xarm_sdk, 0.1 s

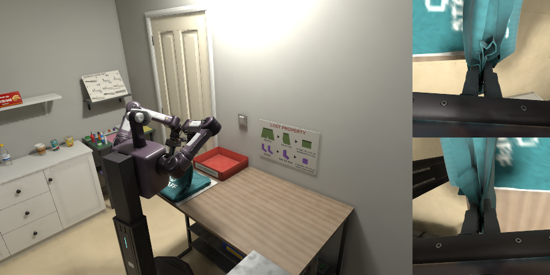R 382 -57 240, -33 8 -94, 92 -19 -34, 6. L 422 125 241, -33 8 -94, -92 19 34, 6. Base. Camera -857 -1114 1100, 75 54 -39, 56 -83 -7
right.set_servo_cartesian([382.5, -56.9, 240.1, -160.1, -0.3, 78.0])
right.set_gripper_position(48)
left.set_servo_cartesian([422.2, 125.0, 241.4, 160.1, 0.3, -101.9])
left.set_gripper_position(50)
base.move(0.0, 0.0, 0.0)

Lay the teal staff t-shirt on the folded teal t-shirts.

right.set_servo_cartesian([394.3, -59.2, 230.6, -160.1, -0.2, 78.0])
right.set_gripper_position(44)
left.set_servo_cartesian([433.8, 123.2, 230.5, 160.0, 0.3, -101.9])
left.set_gripper_position(38)
base.move(-0.1, 0.1, 0.0)
